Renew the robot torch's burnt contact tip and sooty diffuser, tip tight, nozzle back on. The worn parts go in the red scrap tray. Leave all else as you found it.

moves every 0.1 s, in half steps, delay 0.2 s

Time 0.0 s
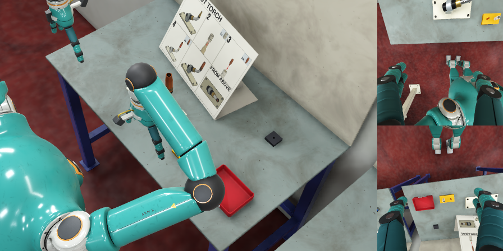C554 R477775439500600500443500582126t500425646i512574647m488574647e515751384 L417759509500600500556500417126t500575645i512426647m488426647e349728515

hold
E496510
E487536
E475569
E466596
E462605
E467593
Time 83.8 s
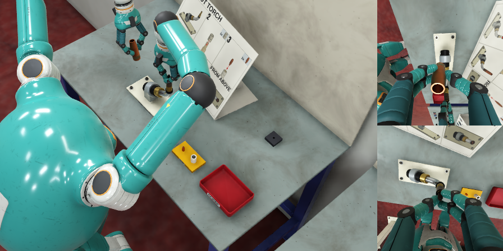C554 R490804516500600500583500445000t500491645i512510647m488502644e511736445 L461801545514597479583500556013t500516644i512487646m488484646e380754572

R504498498500424500500t500510495i500489495e513514498
R504498498500422500500t500511495i500488495m500497499
R506498500500420500500
R504500501500420500500
R504500501500420500500e507516501
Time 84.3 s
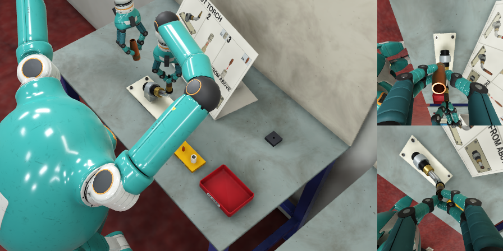C554 R491804516500600500600500508000t500491645i512510647m488501644e515740445 L461801545514597479583500556014t500517645i512488646m488485646e380754572

R506500503500422500500
R506498503500422500500
R504498504500420500500
R504498504500420500500e506514505
R502498504500420500500
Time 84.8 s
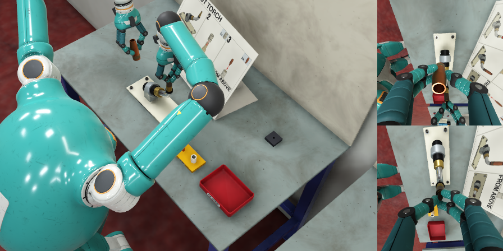C554 R492804516500600500569500573000t500491645i512509647m488501644e518746446 L461801545514597479583500556014t500517645i512488646m488485646e380755572

R502498504500420500500
R502500504500422500500e503514506
R500498506500420500500
R500498506500420500500
R499500504500420500500
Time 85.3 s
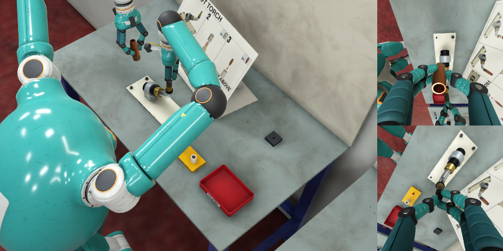C554 R492803517500600500502500600000t500491645i512510647m488501644e519750447 L461801545514597479583500556014t500517645i512488646m488485646e380755572

R499500504500422500500e500510506
R499500504500422500500 Le500496500
R497498503500420500500
R497498503500420500500
R497500503500420500500
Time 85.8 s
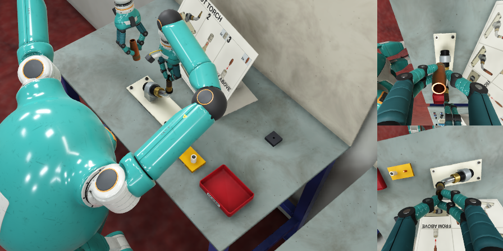C554 R492803518500600500429500570000t500491645i512510647m488501644e519752448 L461801546514597479583500556014t500517645i512488646m488485646e380754572

R494498503499420499500
R496500502499422499500
R496500502500420500500e499508504
R496500502500420500500 Le500500500
R497498500500420500500e500510506
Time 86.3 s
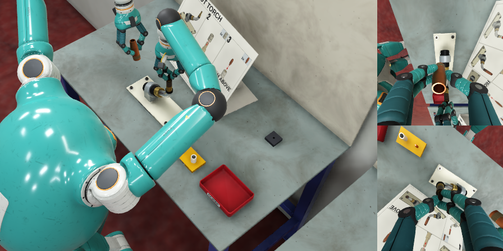C554 R491803519500600500401500511000t500491645i512510647m488501644e520756450 L462801545514597479583500556014t500517645i512488646m488485646e380755572

R494498500500422500500 Le497488497
R496504499499422501500 Lt500470484m500529485
R496500499500420500500
R496500496500420500500
R496500496501420499500
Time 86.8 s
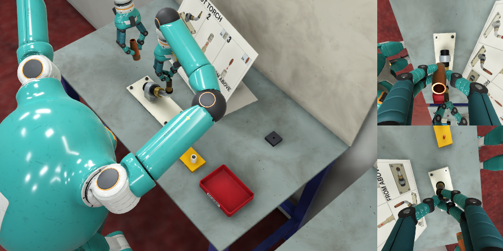C554 R490803518500600500419500442000t500492644i512510647m488501644e520759451 L461801545514597479583500556014t500517645i512488646m488485646e380754572

R497500494500420500500e503504500
R498500496500422500500
R498500496500430500500
R500500497500444500500
R500502497500464500500
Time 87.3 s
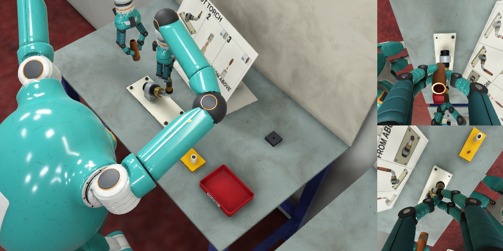C554 R489803517500600500476500403000t500492645i512510647m488501644e520762452 L461801545514597479583500556014t500517645i512488646m488485646e380755572

Ri500486494m500497499
hold
R501500499500500500500
hold
hold
Rt500505498i500493497m500499499
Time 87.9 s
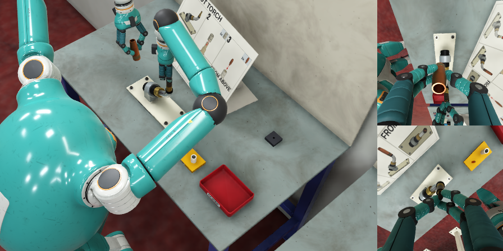C554 R490803517500600500492500400000t500491645i512511647m488501644e521762452 L461801545514597479583500556014t500517645i512488646m488485646e380755572

Rt500501500i500499500m500501500
Rt500499500i500502500m500502500
Rt500497500i500503500m500503500
Rt500496499i500504499m500504500 Li500522490
Rt500493500i500507500m500511502
Rt500492500i500505500m500512502
Rt500495501i500503500m500510502
Rm500506502
Rm500503501
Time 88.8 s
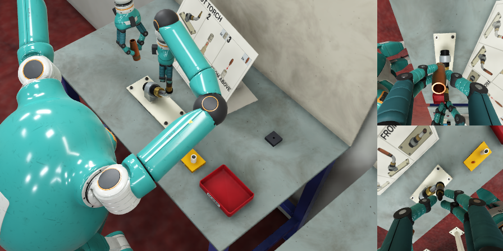C554 R490803517500600500492500400015t500483645i512517647m488512645e521762452 L461801545514597479583500556014t500517645i512488646m488485646e380755572

R499500501500508500500m500502500
R500502503500524500500
R500502503500544500500m500501500e499490499
R501502501500564500500 Le500494500
R503500503500576500500
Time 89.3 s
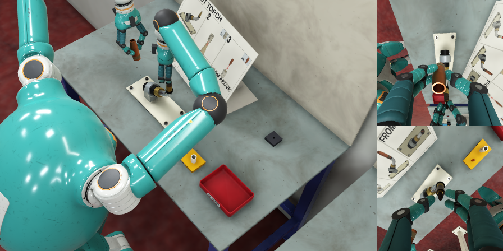C554 R490803517500600500480500402018t500482646i512517647m488516646e520762452 L461801545514597479583500556013t500517645i512488646m488485646e380755572

R503498503500580500500
R503506503500580500500
R503500503500578500500
R504500501500578500500
R504498501500580500500
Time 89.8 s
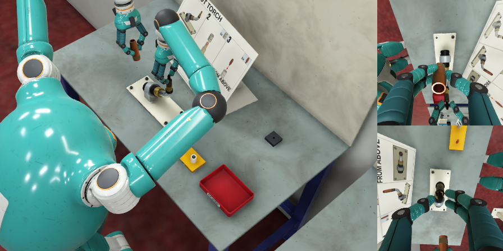C554 R490804518500600500422500438018t500482646i512517647m488517646e520759451 L461801545514597479583500556013t500517645i512488646m488485646e380754572

R504498501500580500500
R504500501500580500500e498486496
R506500500500580500500
R504500498500578500500
R503504497500578500500
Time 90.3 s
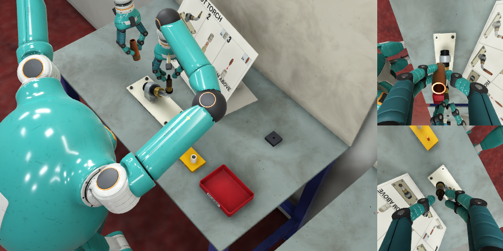C554 R491803519500600500400500507018t500482646i512517647m488517646e520756450 L461801546514597479583500556013t500517645i512488646m488485646e380753572

R503500497500580500500e498484493
R503500497500580500500
R503498497500580500500
R503498497500578500500
R503500497500580500500e498484493
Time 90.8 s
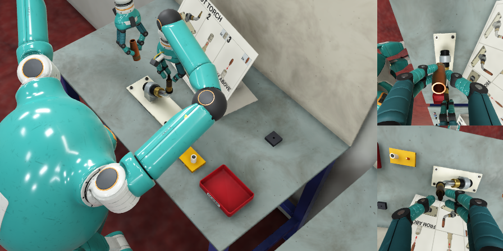C554 R492804518500600500430500572018t500482646i512517647m488517646e520754449 L461801545514597479583500556013t500517645i512488646m488485646e380754572

R501502496500580500500
R498500496500580500500
R500502494500578500500e497486492
R500498494500578500500
R500498494500580500500
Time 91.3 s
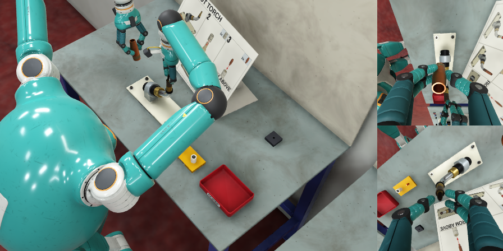C554 R492804518500600500497500600018t500482646i512517647m488517646e519750447 L461801545514597479583500556013t500517645i512488646m488485646e380754572

R497494497501580499500
R497502497500580500500e494480495
R497502497500580500500
R497500497500578500500
R496504496500578500500e494484495
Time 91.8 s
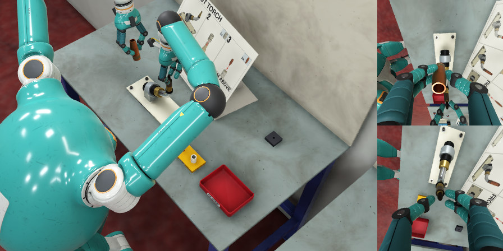C554 R492803516500600500565500576018t500482646i512517647m488517646e517745446 L461801545514597479583500556013t500517645i512488646m488485646e380754572

R497498497501580501500
R496498499501580501500
R496502499500580500500e486482498
R496500502500580500500
R496498502500578500500
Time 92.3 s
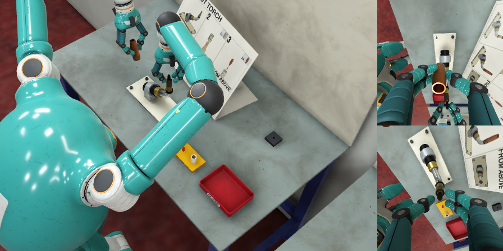C554 R492804516500600500599500513018t500482646i512517647m488517646e515741445 L461801545514597479583500556013t500517645i512488646m488485646e380754572

R494494503500578500500e483476501
R496502502500570500500
R497502503500556500500
R500502500500536500500
hold
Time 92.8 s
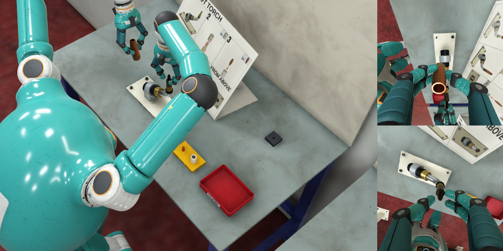C554 R491804516500600500585500447018t500482646i512517647m488517646e512736445 L461801545514597479583500556013t500517645i512488646m488485646e380754572

R500500500
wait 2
Rt500502500i500499500m500499500
Rt500506498i500496499m500496499
Rt500502500i500498500m500499500
Rt500506498i500495499m500495499 Lt500469483i500522489m500528486
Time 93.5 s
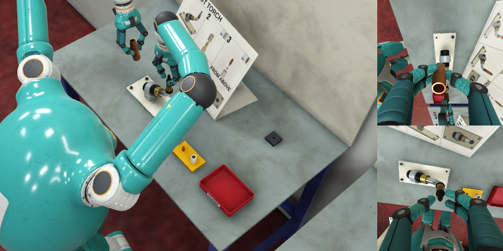C554 R491804516500600500579500438015t500484645i512516646m488516646e511736445 L461801545514597479583500556013t500517645i512488646m488485646e380755572

Rt500501500i500499500m500499500
Rt500506498i500496499m500495499
Rt500502502i500496501m500497501
Rm500497501
Rt500496501i500497501m500497501
Ri500500499m500495500
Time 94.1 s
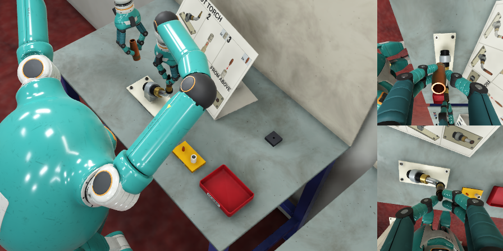C554 R490804516500600500579500438005t500489646i512511647m488511647e511736445 L461801545514597479583500556013t500517645i512488646m488484646e380755572

Rm500495500
Rt500504499i500497499m500499499
Rt500509497i500493498m500497498
Rt500513495i500490497m500494496
Rt500510496
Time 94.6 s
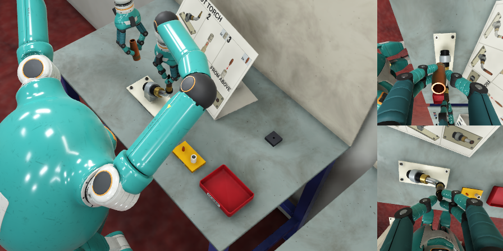C554 R491804516500600500579500438002t500489645i512510646m488506646e511736445 L461801545514597479583500556013t500517645i512488646m488484646e380755572

Rt500507497i500492497m500498499
Rt500506498
R501498499500492500500i500491497
R501498499500476500500t500507497m500499500
R501500499500456500500t500508497
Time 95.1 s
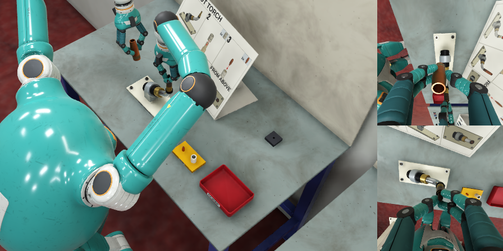C554 R491804516500600500580500440000t500490645i512509646m488502644e512736445 L461801545514597479583500556013t500517645i512488646m488484646e380755572

R503500497500436500500i500491496e508512500
R504498498500424500500i500490496m500498500
R504498498500420500500t500509496i500489496m500498499
R504498498500422500500t500510495i500488495m500497498
R504498498500422500500e510514501
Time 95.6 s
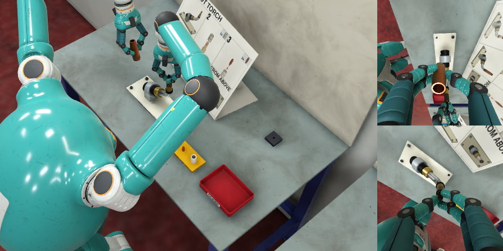C554 R491803516500600500600500494000t500490645i512509647m488501644e515740445 L461801545514597479583500556013t500517645i512488646m488484646e380755572

R506498500500420500500t500511495m500497499
R506498500500420500500
R504498501500422500500
R504498501500422500500e504512504
R503498503500420500500 Le499494499
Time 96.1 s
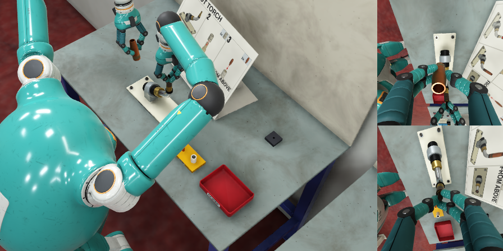C554 R492803516500600500578500562000t500491645i512509647m488500643e518745445 L461801546514597479583500556013t500517645i512488646m488484646e380755572

R503498503500420500500
R503498503500420500500
R502500504500420500500
R502498504500420500500i500487494
R500498506500422500500
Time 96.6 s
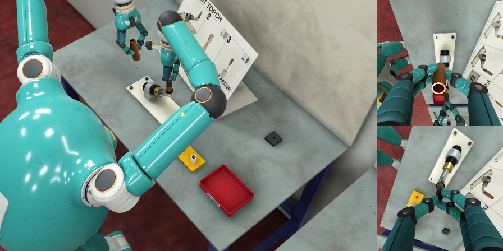C554 R492803517500600500516500599000t500491645i512509647m488500644e519749447 L461801545514597479583500556013t500517645i512488646m488484646e380754572

R500500506500422500500e499508507
R500498506500420500500
R499498504500420500500
R497500506500422500500
R497500506500422500500
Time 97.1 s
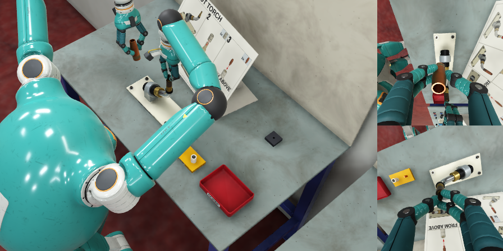C554 R492803518500600500446500584000t500491645i512509647m488500644e519753449 L461801545514597479583500556013t500517645i512488646m488484646e380754572

R497500503500420500500e499506504
R497500503500420500500
R497498503500420500500
R496498502500420500500
R496498502501420499500
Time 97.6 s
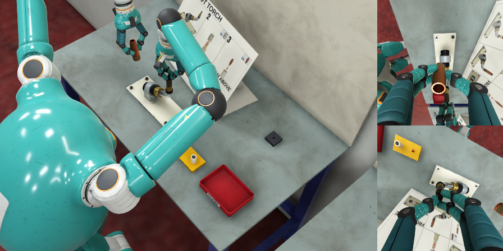C554 R491803518500600500403500526000t500491645i512509647m488500644e520756450 L461801545514597479583500556013t500517645i512488646m488484646e380755572

R494498500501420499500e500504503
R494500500500420500500
R494500500500422500500
R496500499500422500500
R496498499500420500500e501506501
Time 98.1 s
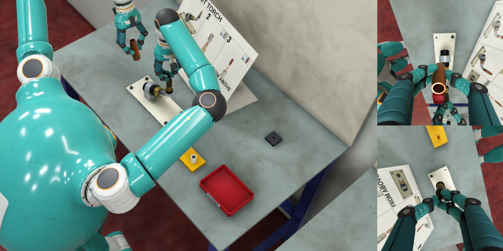C554 R490803518500600500411500455000t500491645i512509647m488500644e520759451 L461801545514597479583500556013t500517645i512488646m488484646e380754572

R497500497500420500500
R497498497500422500500
R498498496500420500500
R498500496500428500500e501502499
R498498496500446500500
